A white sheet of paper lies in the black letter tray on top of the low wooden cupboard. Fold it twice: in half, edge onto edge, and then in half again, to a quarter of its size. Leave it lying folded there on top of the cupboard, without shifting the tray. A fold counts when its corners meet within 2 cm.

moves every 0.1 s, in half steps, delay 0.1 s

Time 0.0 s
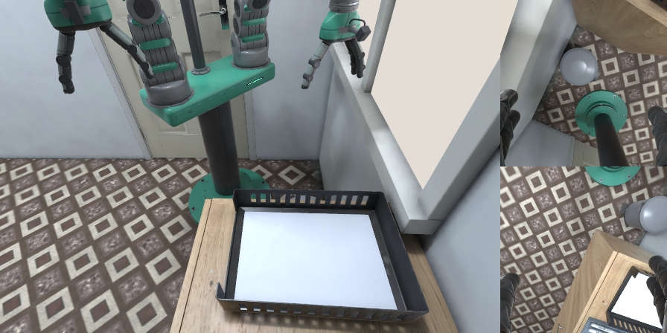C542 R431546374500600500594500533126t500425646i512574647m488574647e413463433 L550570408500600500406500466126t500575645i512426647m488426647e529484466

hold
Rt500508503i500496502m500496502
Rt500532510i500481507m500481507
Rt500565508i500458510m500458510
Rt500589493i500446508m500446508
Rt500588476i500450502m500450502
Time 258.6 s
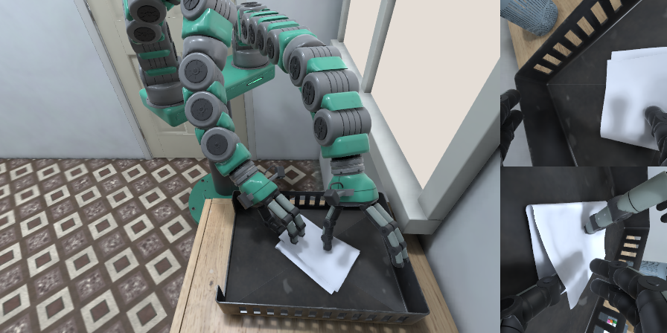C542 R515617328557559443542419459018t500480645i512514647m488514646e479528408 L546614315510574434434554551126t500572646i512429646m488429647e523554422

R505500504500496500500 Lt500501499
hold
R500500500
hold
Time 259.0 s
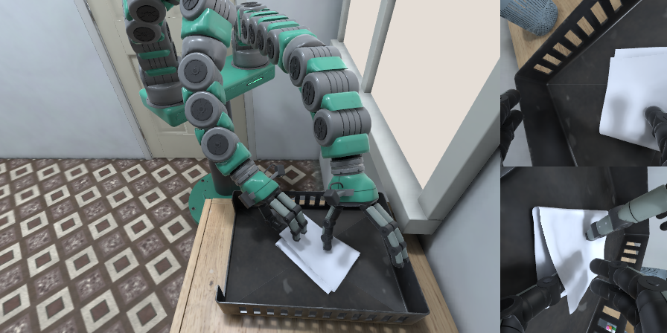C542 R516617329559559445543419460018t500480645i512514647m488514646e479528408 L546614315510574434434554551126t500572645i512429646m488429647e523554422

Rt500509501i500490498m500490498
Rt500517497i500482492m500482492
Rt500517496i500482492m500483492
Ri500488493m500487492
Ri500491494m500490493
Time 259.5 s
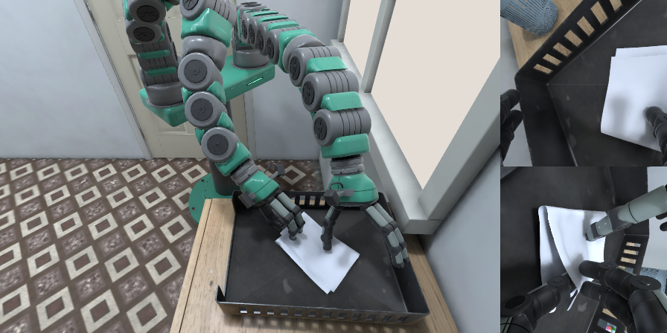C542 R517617329559559445543419460000t500491644i512502642m488502642e479528408 L546614315510574434434554551126t500572645i512429646m488429647e523554422

Rm500490493
Ri500492494m500490493
Ri500492493m500490492 Lt500500501
Ri500492493
Ri500491493
Rm500490492
Ri500492494 Lt500499500
hold
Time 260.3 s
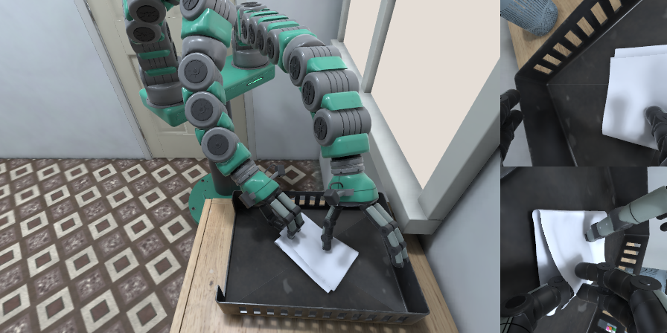C542 R517618329559559445543419460000t500490644i512499639m488499638e479528408 L546614315510575434433554551126t500573646i512429646m488429647e523554422

Rt500492501i500507505m500507505
Rt500489501i500517507m500517507
hold
Ri500514505m500514505 Lt500499500
hold
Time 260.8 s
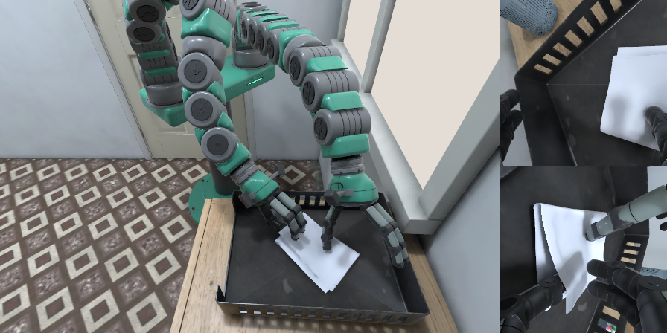C542 R516617329559559445543419460016t500481645i512513645m488513645e479528408 L546614315510574434434554551126t500572645i512429646m488429647e523554422

hold
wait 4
R492500503
R487500506
R484500505
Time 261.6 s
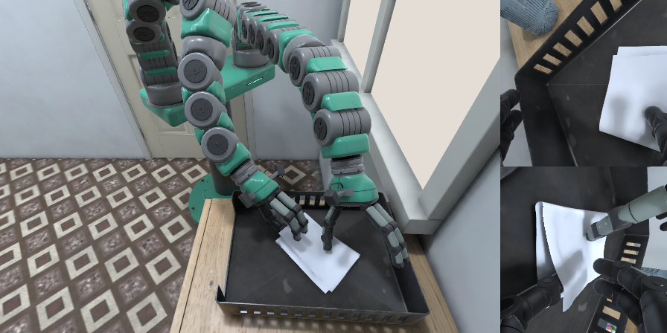C542 R516617329559559445543419460021t500479645i512518647m488517646e479528408 L546614315510574434434554551126t500572645i512429646m488429647e523554422

R484500505
R483502506
R483502506 Lt500501500
R478502507
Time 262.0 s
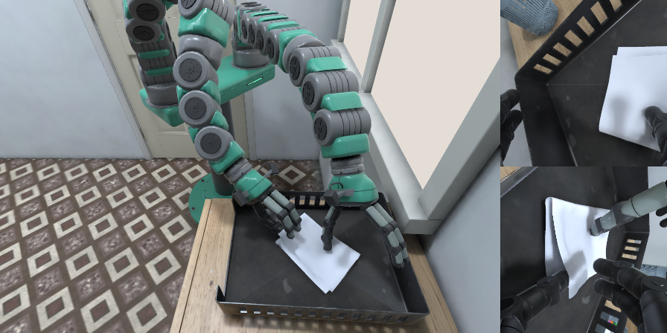C542 R513617330559558445543419460021t500479645i512518647m488517646e478528409 L546614315510574434434554551126t500572645i512429646m488429647e523554422

R475500509
R473498510
R478496509
R487496506
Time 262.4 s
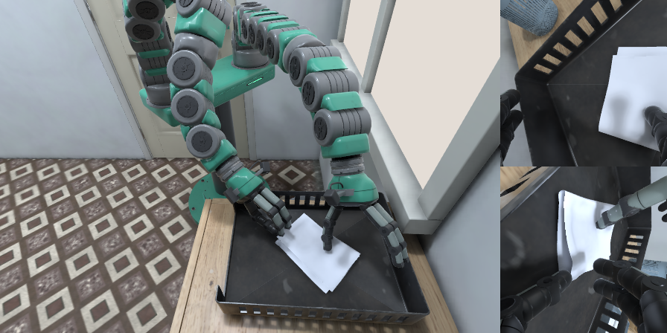C542 R508617332559559445543419460021t500479645i512518647m488517646e476528410 L546614315510574434434554551126t500572646i512429646m488429647e523554422

hold
hold
hold
hold
L502486499
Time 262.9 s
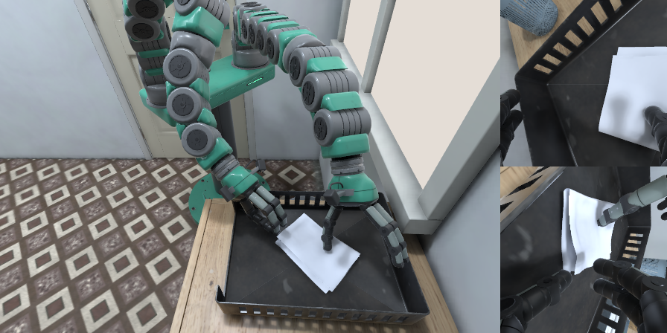C542 R506617333559559445543419460021t500479645i512518647m488517646e476527411 L546614315510574434434554551126t500572646i512429646m488429647e523554422

L502472499
L502464499501498497500
L502466499
L501478497
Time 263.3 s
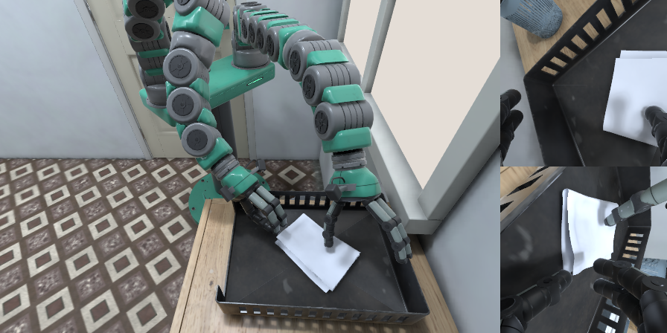C542 R506617333559559445543419460021t500479645i512518647m488517646e475527411 L546610315511575434434555551126t500572646i512429646m488429647e523552422

hold
hold
hold
R491472508503500505500e486462504 L499478513503500501500
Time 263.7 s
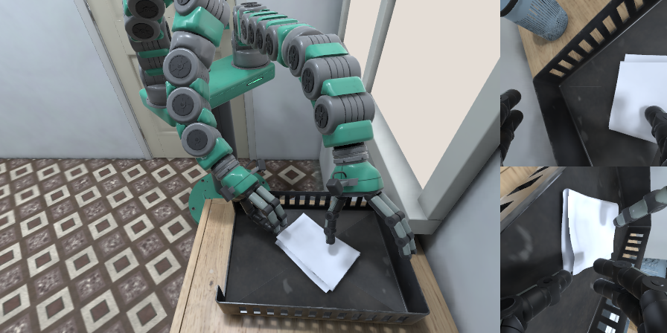C542 R506617333559559445543419460021t500479645i512518647m488517646e475527411 L546607315511574434434555551126t500572646i512429646m488429647e523551422

R483444513507500507500e475428513 L497456525504500502500
R480428517508500509500e471416521 L496442531506502501500
R480430517509500511500e470420524 L497442528507502503500
R480430517509500511500 L497446528508500502500
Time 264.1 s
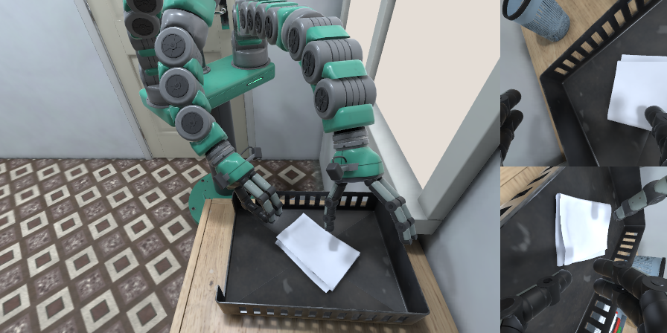C542 R503607335557563447546423457021t500479645i512518647m488517646e471516413 L546600319511576436434554552126t500572646i512429646m488429647e523541425

R484434515508500509500 L498448527508500502500
R486460509506500506500 L497468518
hold
R500498500
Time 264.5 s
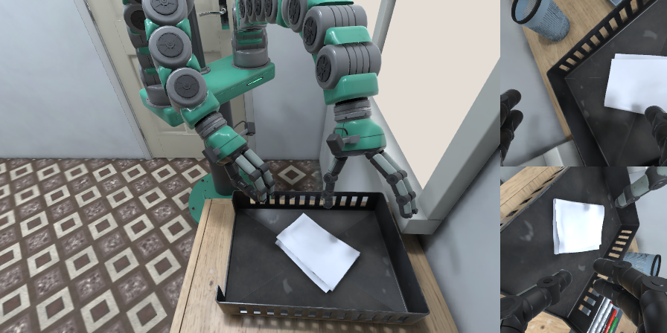C542 R499595338553570451551428453021t500479645i512518647m488517646e466502417 L545590324509579439433551555126t500572646i512429646m488429647e523532428

hold
R498494504t500498500i500504500m500504500 L499498506
R485468517505502504500t500492500i500509500m500510500 L497484533506500501500
R472436530508504509500t500487500i500514500m500515500 L495466563513500501500
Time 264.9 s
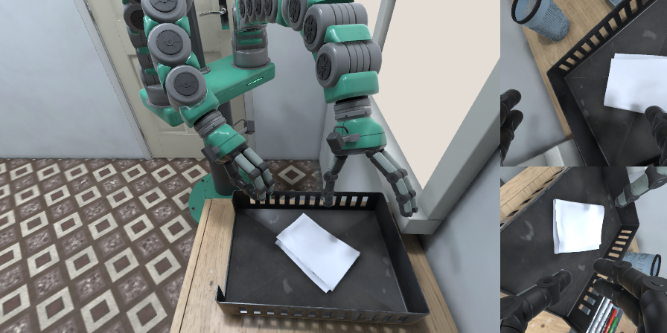C542 R499595339553570451551428452022t500479645i512518647m488518646e465502418 L545590325509579439433550555126t500572646i512429646m488429647e523531428

R464420537509504511500t500483500i500517500m500518500 L492454581515500502500
R461422539510506512500t500482500i500519500m500519500e506458572 L493456583518500503500
R461420539512506511500t500481500i500520500m500519500e515468571 L493458583519500504500
R461428536512506511500t500481500i500520500m500519500 L493460575518500503500
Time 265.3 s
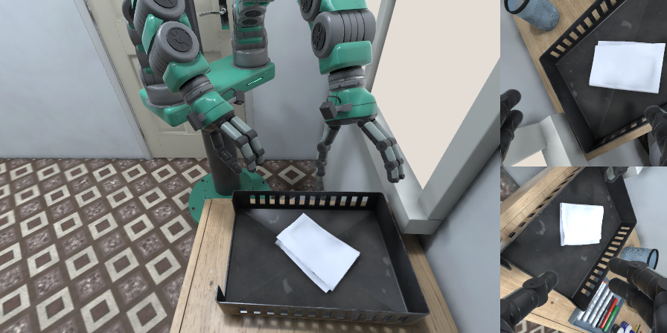C542 R492580346546576454554435447056t500463646i512535647m488536647e464491430 L544583340509584446433545559126t500572646i512429646m488429647e523514438

R476454525t500481500i500520500m500519500 L496476550513500501500
R492486510504500502500t500481500i500519500m500519500
Rt500486500i500515500m500515500
Ri500509499
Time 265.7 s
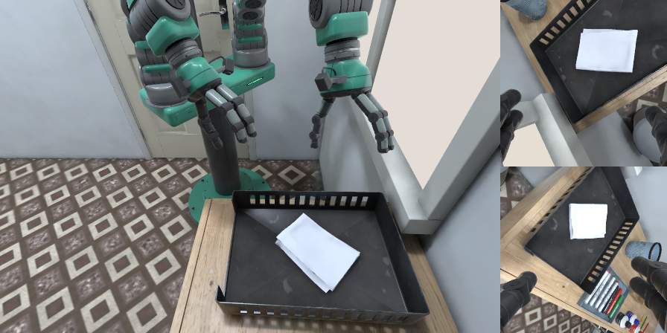C542 R487570351541581457556441442102t500440646i512559647m488559647e465487438 L543577351508588453432539562126t500572646i512429646m488429647e523505445

R499500498t500496499
hold
hold
hold
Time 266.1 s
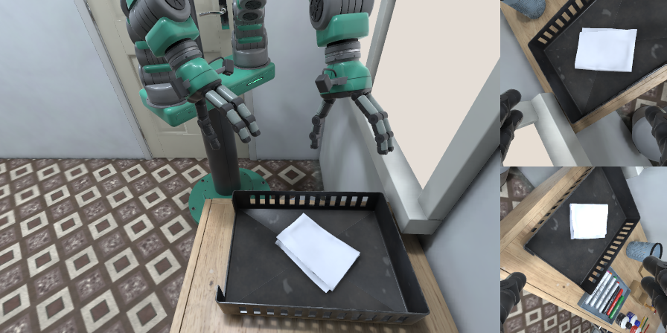C542 R487570351541581458556441442119t500431645i512568647m488568647e465488438 L543577350507588453432539563126t500572646i512429646m488429647e523506444

hold
hold
hold
hold
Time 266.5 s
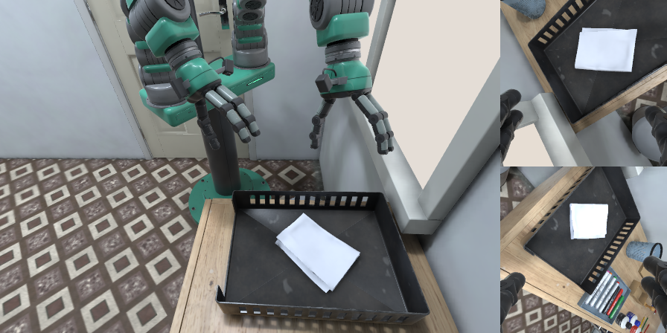C542 R487570351541581458556441442120t500431645i512568647m488568647e465488438 L543577350507588453432539563126t500572646i512429646m488429647e523506444

hold
hold
hold
hold
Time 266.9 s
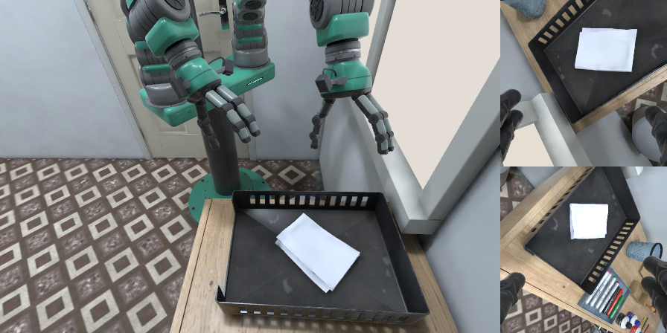C542 R487570351541581458556441442120t500431645i512568647m488568647e465488438 L543577350507588453432539562126t500572646i512429646m488429647e523506444

done
